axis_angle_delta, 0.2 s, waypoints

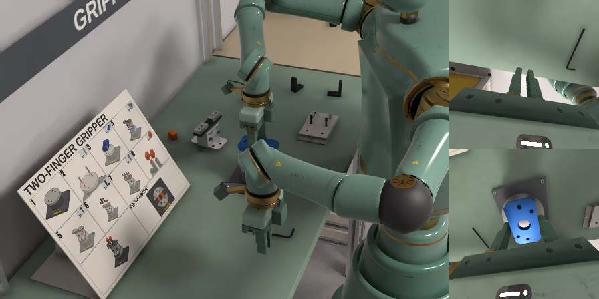R 410 -54 962, 0 0 -100, -46 -89 0, 56. L 442 311 960, 0 0 -100, -49 -87 0, 12. Base. Camera 552 1313 1923, -3 -81 -58, -100 8 -6

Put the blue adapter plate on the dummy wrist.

right position: -0.1 0.2 -0.4; rotation: 0.97 -0.23 -0.11 0.2; gripper: 4.6
left position: 0.0 0.0 0.0
base: 0.0 0.0 0.0
